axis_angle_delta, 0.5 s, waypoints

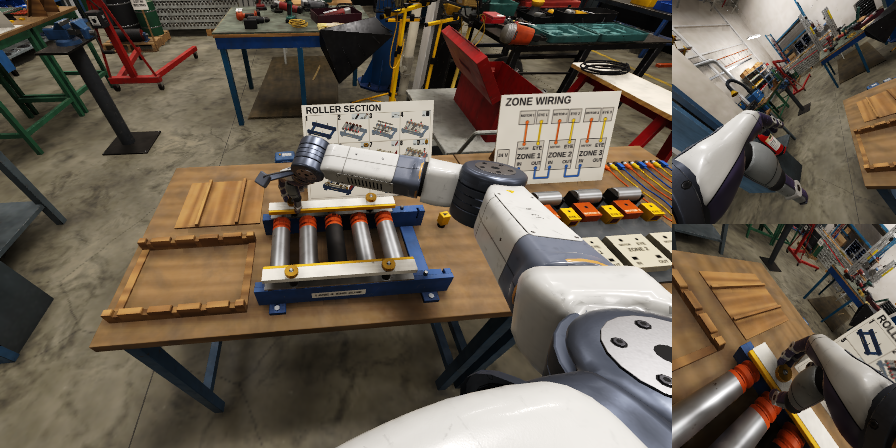R 689 -193 135, 1 1 -100, 100 5 1, 40, tips 15 20 125, 24 73 126, 7 78 126, -10 40 66, -21 39 59. L 446 397 482, 42 0 -91, -91 0 -42, 96, tips 15 12 123, 21 -106 124, 4 -106 125, -13 -107 122, -28 -104 102. Base. Camera 128 -34 657, 61 -31 -73, -45 -89 0

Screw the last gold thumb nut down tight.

right position: -1.0 -0.1 -0.1; rotation: -0.04 0.05 -1.00 15.0; gripper: 2.6; thumb: 0.0 0.0 -0.1; index: -0.2 -0.8 -0.2; middle: -0.2 -3.0 -1.2; ring: 0.0 0.0 0.0; little: 0.0 0.0 -0.1
left position: 0.0 0.0 0.0; rotation: 0.86 -0.50 0.07 0.2
base: 0.0 0.0 0.0
